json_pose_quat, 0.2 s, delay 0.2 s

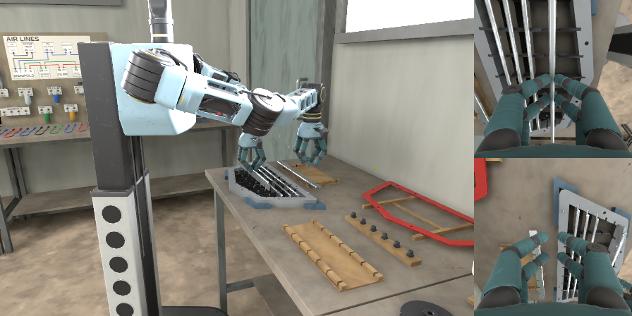R 490 105 129, 0 0 -100, -94 -34 0, 13, tips 19 -15 131, 19 14 131, -19 14 131, -19 -14 131. L 296 191 78, 1 1 -100, -94 -34 -1, 1, tips 18 8 130, 19 -10 130, -19 -10 131, -19 8 130. Base. Camera 289 -970 467, -4 96 -29, 100 3 -2
{"right": {"position": [0.490, 0.105, 0.129], "rotation": [0.002, -0.819, 0.573, 0.000], "gripper": 0.013, "thumb": [0.019, -0.015, 0.131], "index": [0.019, 0.014, 0.131], "middle": [-0.019, 0.014, 0.131], "ring": [-0.019, -0.014, 0.131]}, "left": {"position": [0.296, 0.191, 0.078], "rotation": [0.006, -0.817, 0.576, -0.002], "gripper": 0.001, "thumb": [0.018, 0.008, 0.130], "index": [0.019, -0.010, 0.130], "middle": [-0.019, -0.010, 0.131], "ring": [-0.019, 0.008, 0.130]}, "base": [0.000, 0.000, 0.000]}

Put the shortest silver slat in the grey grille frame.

{"right": {"gripper": 0.012, "thumb": [0.019, -0.014, 0.131]}, "left": {"position": [0.290, 0.188, 0.070], "rotation": [0.003, -0.816, 0.577, 0.000], "gripper": 0.000, "thumb": [0.018, -0.012, 0.119], "index": [0.019, 0.020, 0.111], "middle": [-0.019, 0.022, 0.110], "ring": [-0.019, -0.022, 0.111]}}
